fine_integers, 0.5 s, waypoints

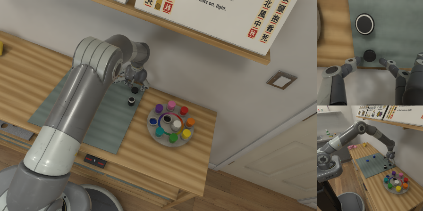R 755 -26 50, 10 0 -99, 0 100 0, 52, tips 0 -39 175, 30 125 157, 0 36 178, -30 125 157. Base. Camera 85 -201 926, 57 1 -82, 29 -94 19
75502,-2623,4950,73,30393,-15,5161,0,-3871,17547,3034,12460,15713,0,3620,17785,-3034,12487,15669,0,0,0

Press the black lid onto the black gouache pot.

75408,-2774,4033,75,30390,-13,5168,0,-3891,17544,3034,12411,15750,0,3606,17776,-3034,12449,15674,1,1,2
